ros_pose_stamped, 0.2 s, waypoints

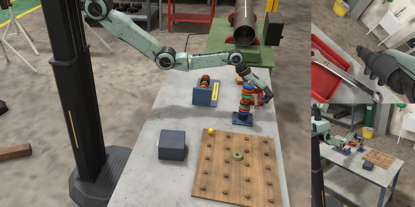R 860 57 50, 0 -12 -99, 100 -2 0, 0, tips 79 114 96, 30 97 126, 6 101 133, -18 95 126. Base. Camera 674 -1280 894, -21 80 -56, 97 24 -2
pose: {position: {x: 0.8603, y: 0.0574, z: 0.0504}, orientation: {x: 0.713, y: 0.699, z: -0.043, w: 0.042}}
gripper: {position: 0.0000}
thumb: {thumb_x: 0.0791, thumb_y: 0.1145, thumb_z: 0.0956}
index: {index_x: 0.0298, index_y: 0.0970, index_z: 0.1260}
middle: {middle_x: 0.0065, middle_y: 0.1009, middle_z: 0.1328}
ring: {ring_x: -0.0177, ring_y: 0.0949, ring_z: 0.1265}
base: {forward: 0.0000, left: 0.0000, turn_left: 0.000}

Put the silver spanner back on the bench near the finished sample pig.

thumb: {thumb_x: 0.0831, thumb_y: 0.1105, thumb_z: 0.0976}
index: {index_x: 0.0298, index_y: 0.0980, index_z: 0.1290}
middle: {middle_x: 0.0065, middle_y: 0.0999, middle_z: 0.1328}
ring: {ring_x: -0.0174, ring_y: 0.0953, ring_z: 0.1271}
base: {forward: 0.0002, left: 0.0000, turn_left: 0.001}
